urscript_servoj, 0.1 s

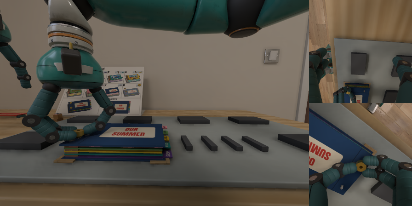R joints 123 18 -74 92 96 -90 -28, 377 141 38, 0 0 -100, -61 79 0, 8, tips 0 -14 129, 12 12 130, -12 10 129. L joints 111 103 -65 116 111 -99 -138, 416 361 144, 0 0 -100, 100 1 0, 124, tips 0 71 146, 12 -70 147, -12 -70 146. Torso joints 382. Base. Head 1 6. Camera 187 2 119, 99 2 -10, 2 -100 0
servoj([2.1509, 0.3138, -1.2973, 1.5972, 1.6672, -1.5749, -0.4800]) # right
rq_move(240) # right
set_thumb([0.000, -0.014, 0.129]) # right
set_index([0.012, 0.012, 0.130]) # right
set_middle([-0.012, 0.010, 0.129]) # right
servoj([1.9416, 1.8064, -1.1416, 2.0166, 1.9387, -1.7228, -2.4165]) # left
rq_move(4) # left
set_thumb([0.000, 0.071, 0.146]) # left
set_index([0.012, -0.070, 0.147]) # left
set_middle([-0.012, -0.070, 0.146]) # left
set_torso([0.382])
set_base([0.000, 0.000, 0.0000])
set_head([0.0207, 0.1008])

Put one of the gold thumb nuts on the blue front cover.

servoj([2.1562, 0.3110, -1.3005, 1.5990, 1.6713, -1.5718, 0.0054]) # right
rq_move(255) # right
set_thumb([0.000, -0.009, 0.127]) # right
set_index([0.012, 0.009, 0.129]) # right
set_middle([-0.012, 0.009, 0.129]) # right
servoj([1.9412, 1.8080, -1.1417, 2.0179, 1.9390, -1.7224, -2.4176]) # left
rq_move(5) # left
set_thumb([0.000, 0.072, 0.146]) # left
set_index([0.012, -0.070, 0.146]) # left
set_head([0.0227, 0.1009])
